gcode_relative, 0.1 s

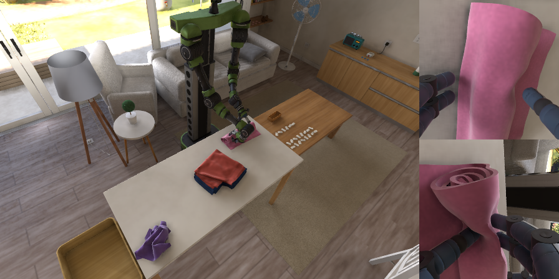R 466 -130 828, -81 3 -58, -58 2 82, 11, tips 0 -18 145, 12 9 148, -12 11 147. L 441 48 821, 46 0 -89, 89 0 46, 74, tips 0 46 145, 12 -45 146, -12 -45 147. Base. Camera 1259 -1083 2140, -49 45 -75, 63 78 5

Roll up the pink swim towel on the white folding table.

T1 G91 G1 X3.0 Y-0.2 Z-1.2 A-0.1 B-1.9 C0.0 S0.1
T1 M100 (index) 0.0 1.1 0.2
T1 M100 (middle) 0.0 1.1 0.5
T2 G91 G1 X0.0 Y0.0 Z0.0 A0.0 B0.0 C0.0 S74.5
